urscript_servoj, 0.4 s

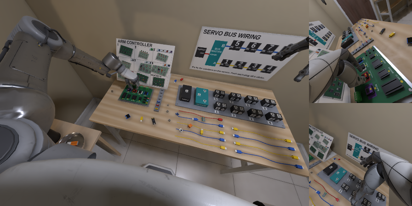R joints 55 94 -44 97 -71 58 -166, 584 -366 390, -5 29 -96, 99 17 0, 104, tips 9 -10 133, 25 112 135, 6 113 135, -11 113 131. L joints 81 58 -131 74 5 44 55, 631 300 47, 1 -4 -100, -3 100 -4, 7, tips 16 -34 134, 17 -68 135, 7 -47 78, -11 -43 70. Torso joints 760. Base. Head 14 54. Camera 126 17 648, 56 14 -82, 25 -97 0
servoj([0.9630, 1.6412, -0.7665, 1.7012, -1.2337, 1.0063, -2.9041]) # right
rq_move(0) # right
set_thumb([0.009, -0.010, 0.133]) # right
set_index([0.025, 0.112, 0.135]) # right
set_middle([0.006, 0.113, 0.135]) # right
set_ring([-0.011, 0.113, 0.131]) # right
servoj([1.4127, 1.0166, -2.2860, 1.2843, 0.0790, 0.7717, 0.9540]) # left
rq_move(238) # left
set_thumb([0.016, -0.034, 0.134]) # left
set_index([0.017, -0.068, 0.135]) # left
set_middle([0.007, -0.047, 0.078]) # left
set_ring([-0.011, -0.043, 0.070]) # left
set_torso([0.760])
set_base([0.000, 0.000, 0.0000])
set_head([0.2504, 0.9500])

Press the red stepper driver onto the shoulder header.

servoj([0.9612, 1.6390, -0.7586, 1.6996, -1.2360, 1.0128, -2.9022]) # right
set_middle([0.007, 0.113, 0.135]) # right
servoj([1.3862, 1.0255, -2.2349, 1.2679, 0.0224, 0.7829, 0.9915]) # left
rq_move(255) # left
set_thumb([0.017, -0.041, 0.134]) # left
set_index([0.017, -0.062, 0.135]) # left
set_middle([0.006, -0.047, 0.081]) # left
set_ring([-0.011, -0.043, 0.071]) # left
set_torso([0.758])
set_base([0.000, 0.000, 0.0001])
set_head([0.2520, 0.9487])
